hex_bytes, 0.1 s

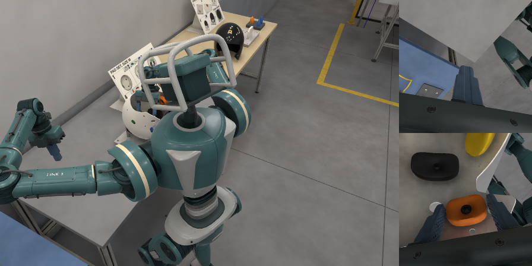R -220 934 1124, -8 87 -49, 99 0 -16, 66. L -487 831 747, 21 97 -15, 98 -22 -2, 0. Base. Camera 1151, 3 68 74, 100 -4 0

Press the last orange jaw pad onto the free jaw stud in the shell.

8008008008097FD7FA4DB800800800800800800FFF800800800
